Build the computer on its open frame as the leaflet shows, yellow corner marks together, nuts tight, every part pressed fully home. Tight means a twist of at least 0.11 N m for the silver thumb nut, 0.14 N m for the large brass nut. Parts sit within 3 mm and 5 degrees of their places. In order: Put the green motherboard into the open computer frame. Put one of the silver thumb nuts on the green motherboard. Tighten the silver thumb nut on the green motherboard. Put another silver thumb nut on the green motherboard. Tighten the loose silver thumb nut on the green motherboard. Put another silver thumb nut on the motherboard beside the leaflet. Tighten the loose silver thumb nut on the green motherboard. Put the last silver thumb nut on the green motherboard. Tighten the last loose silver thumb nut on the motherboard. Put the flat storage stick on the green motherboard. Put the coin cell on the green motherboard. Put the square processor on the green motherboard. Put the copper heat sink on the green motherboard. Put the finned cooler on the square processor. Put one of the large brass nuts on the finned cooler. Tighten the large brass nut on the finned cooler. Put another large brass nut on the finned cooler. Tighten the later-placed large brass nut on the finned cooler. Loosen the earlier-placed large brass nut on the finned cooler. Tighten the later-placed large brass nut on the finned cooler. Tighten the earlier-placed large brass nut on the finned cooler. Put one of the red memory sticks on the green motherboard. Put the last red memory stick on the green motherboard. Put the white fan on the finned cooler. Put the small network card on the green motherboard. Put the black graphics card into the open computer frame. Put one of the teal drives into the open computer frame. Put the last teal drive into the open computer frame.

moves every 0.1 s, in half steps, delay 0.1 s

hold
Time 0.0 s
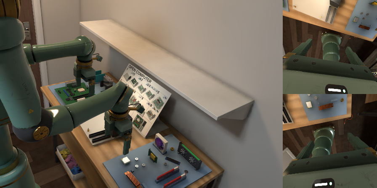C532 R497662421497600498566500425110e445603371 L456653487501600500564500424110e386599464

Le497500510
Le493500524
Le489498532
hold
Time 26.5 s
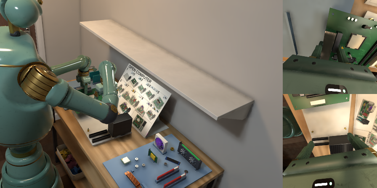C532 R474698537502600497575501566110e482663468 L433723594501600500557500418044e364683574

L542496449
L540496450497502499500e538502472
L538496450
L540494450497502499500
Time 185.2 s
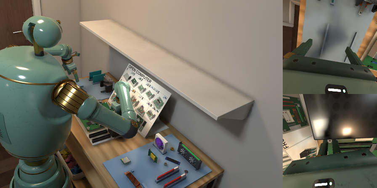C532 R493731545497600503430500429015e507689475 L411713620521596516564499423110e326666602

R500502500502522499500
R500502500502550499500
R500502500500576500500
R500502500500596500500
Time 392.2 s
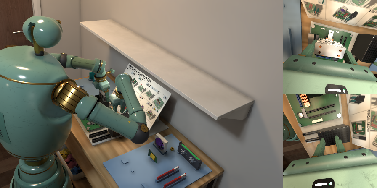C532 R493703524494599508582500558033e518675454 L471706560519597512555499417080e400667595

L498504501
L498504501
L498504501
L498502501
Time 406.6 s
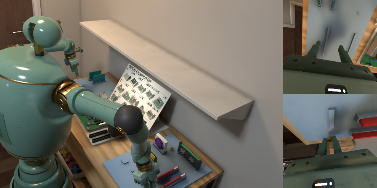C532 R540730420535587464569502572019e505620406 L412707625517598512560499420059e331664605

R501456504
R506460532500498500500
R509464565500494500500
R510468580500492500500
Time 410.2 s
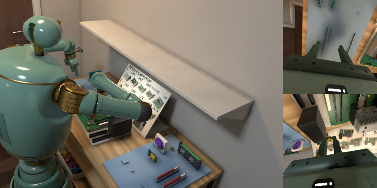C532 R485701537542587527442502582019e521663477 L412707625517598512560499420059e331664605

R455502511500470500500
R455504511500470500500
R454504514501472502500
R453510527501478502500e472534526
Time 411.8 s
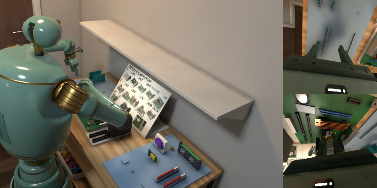C532 R458721557527587542414502551019e500688490 L412707625517598512560499420059e331664605

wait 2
R498502501
R496506501
R496506501
R496506500
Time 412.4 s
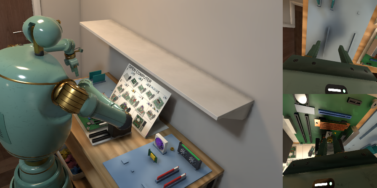C532 R457722557527587542414502551019e500688490 L412707625517598512560499420059e331664605

R497504499
hold
hold
R500502500
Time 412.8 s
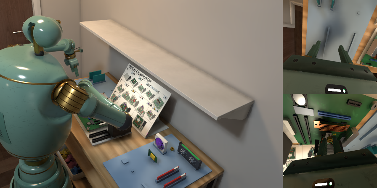C532 R457723557527587542414502551019e499689490 L412707625517598512560499420059e331664605

hold
R499502498
hold
hold
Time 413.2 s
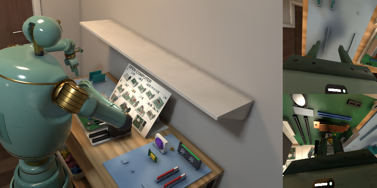C532 R457723557527587542414502551019e499689490 L412707625517598512560499420059e331664605

hold
R500502500
R500504500
R500506500
R499506498
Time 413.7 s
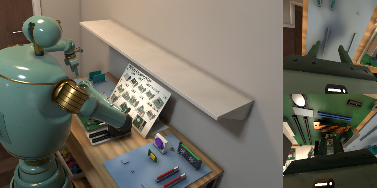C532 R457724557527587542414502551019e499689490 L412707625517598512560499420059e331664605

hold
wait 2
R498500501
R497502499
R497504499
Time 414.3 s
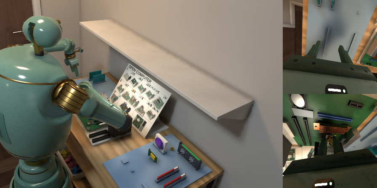C532 R457725557527587542414502551019e499690489 L412707625517598512560499420059e331664605

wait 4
R497502499
R497504499
hold
R498506501
hold
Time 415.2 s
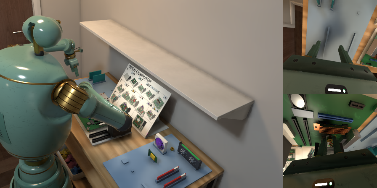C532 R457725557527586542414502551019e499690489 L412707625517598512560499420059e331664605

hold
L500500500
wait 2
R496506500500508500500
R496506500500516500500
R496506500499524503500
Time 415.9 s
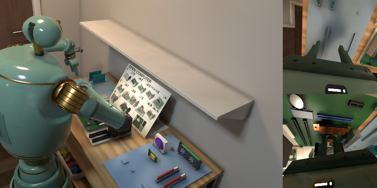C532 R457725557530586541416503555019e498690490 L412707625517598512560499420059e331664605

R496506500499532503500
R496506500501534502500
R496506501501534504500
R496506501501536504500e478502522
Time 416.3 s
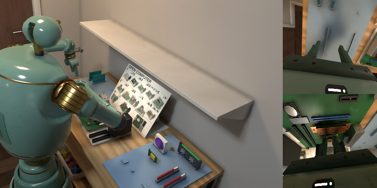C532 R457725557539586533432503573019e493693493 L412707625517598512560499420059e331664605

R496506500501536502500e491486532
R496506500501536502500e502468538
R496506501500536504500e506458541
R496506501500534504500e506454541
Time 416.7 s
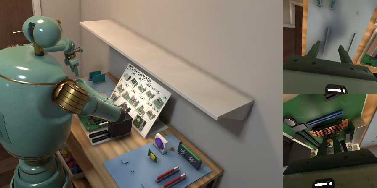C532 R458726557546586521454502589019e491689500 L412707625517598512560500420059e331664605

R496504501501534502500e504452542
R496504501501536502500e500452539
R496504501501536502500e498454533
R498504501503528501500
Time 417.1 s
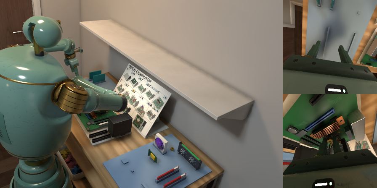C532 R458726557550586508480503598018e492677510 L412707625517598512560500420059e331664605

R498504501503520501500e497478514
hold
R498504501501504502500
hold
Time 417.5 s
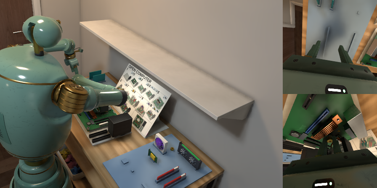C532 R458726557550586502492502600018e491670514 L412707625517598512560500420059e331664605

hold
R498502501501500502514
R498500501501500502506e503490503
hold
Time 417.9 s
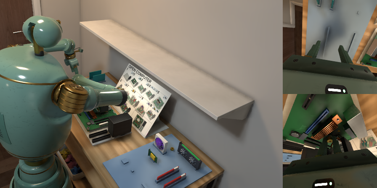C532 R458726557550587502492502600030e491670514 L412707625517598512560499420059e331664605

hold
R499498498500492500500
R502498499500484500500e509498494
R500500500500476500500
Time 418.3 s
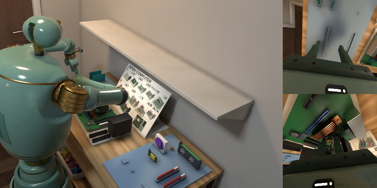C532 R458726558550587504488502599024e492669515 L412707625517598512560499420059e331664605

R500500500500470500500
R499498498500466500500
R500498500502466499500
R498500501502466499500
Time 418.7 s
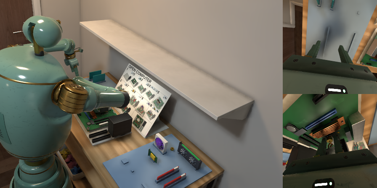C532 R458726558547587515466502594024e494671511 L412707625517598512560499420059e331664605

R500500500500468500500
R499500498500474500500e510522477
R500500500500480500500
hold
